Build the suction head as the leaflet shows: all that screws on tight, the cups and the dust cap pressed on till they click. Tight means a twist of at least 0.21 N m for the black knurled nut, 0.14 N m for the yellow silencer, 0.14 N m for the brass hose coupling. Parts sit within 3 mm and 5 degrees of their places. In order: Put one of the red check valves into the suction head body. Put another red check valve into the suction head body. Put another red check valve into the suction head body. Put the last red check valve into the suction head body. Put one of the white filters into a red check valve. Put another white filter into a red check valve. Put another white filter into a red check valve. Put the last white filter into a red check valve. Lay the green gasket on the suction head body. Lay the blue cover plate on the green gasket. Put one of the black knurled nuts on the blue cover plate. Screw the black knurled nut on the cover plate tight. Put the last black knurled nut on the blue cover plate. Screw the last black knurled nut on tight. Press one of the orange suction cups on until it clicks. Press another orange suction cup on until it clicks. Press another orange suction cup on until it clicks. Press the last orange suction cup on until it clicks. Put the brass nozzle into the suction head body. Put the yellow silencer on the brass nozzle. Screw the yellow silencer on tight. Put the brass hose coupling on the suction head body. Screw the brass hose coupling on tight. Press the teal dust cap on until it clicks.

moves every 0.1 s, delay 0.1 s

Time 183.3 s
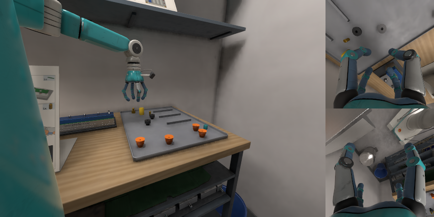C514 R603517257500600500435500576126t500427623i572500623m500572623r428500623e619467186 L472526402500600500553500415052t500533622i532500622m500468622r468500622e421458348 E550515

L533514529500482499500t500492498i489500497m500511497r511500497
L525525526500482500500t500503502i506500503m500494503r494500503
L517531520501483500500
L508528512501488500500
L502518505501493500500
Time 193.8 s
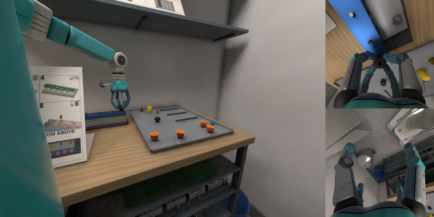C514 R603517257500600500435500576126t500427623i572500623m500572623r428500623e619467187 L450536404500600498443502582024t500519622i519500622m500482622r482500622e414460346 E550515

L500501500500556500500m501520489
L501501499500557501500m502520489
L500501499501552500500m502520489
L500501499500533500500m502520489
Lm502520489
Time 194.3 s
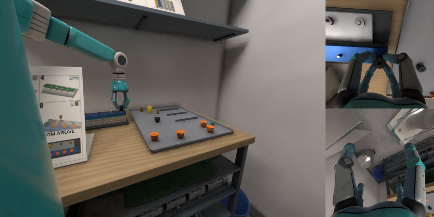C514 R603517257500600500435500576126t500427623i572500623m500572623r428500623e619467187 L450536403499600499537501593024t500519622i519500622m500482622r482500622e414461346 E550515

Lm502520489
Lm502520489
Lt500490496i484500492m501515492r514500493
Lt500497499i494500498m500505498r505500498
Lt500501500i501500500m500499500r499500500
Lt500502500i502500500m500498500r498500500
Lt500503500i503500500m500497500r497500500
Lt500504500i504500500m500496500r496500500
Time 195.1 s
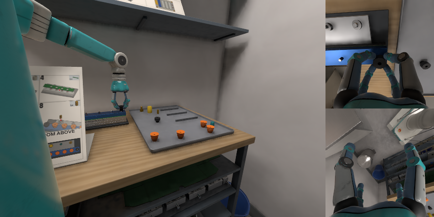C514 R603517257500600500435500576126t500427623i572500623m500572623r428500623e619467187 L450537403498600499541502591028t500521623i521500623m500480622r480500622e414461346 E550515

Lt500507500i507500500m500493500r493500500
Lt500505500
Lm500495501r495500501
hold
L500498500501497500500
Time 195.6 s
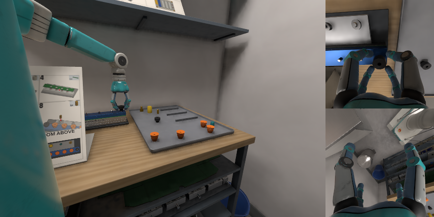C514 R603517257500600500435500576126t500427623i572500623m500572623r428500623e619467187 L450537403498600498541502591042t500528623i528500623m500472623r473500623e414461346 E550515

L499498500501476499500
L497498500501454498500
L497498500501445498500t500501501e499494498
L499498499501443499500
L500498499500443500500
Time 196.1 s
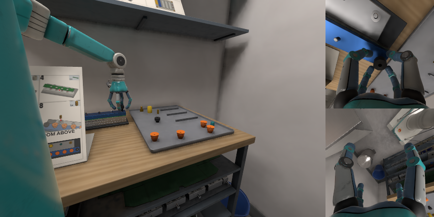C514 R603517257500600500435500576126t500427623i572500623m500572623r428500623e619467187 L450537404500600500475500597043t500529623i529500623m500472623r472500623e413460345 E550515

L499499499499443500500
L499498500500443499500
L500498500500443500500
L500498499499443500500
L500498499500443499500
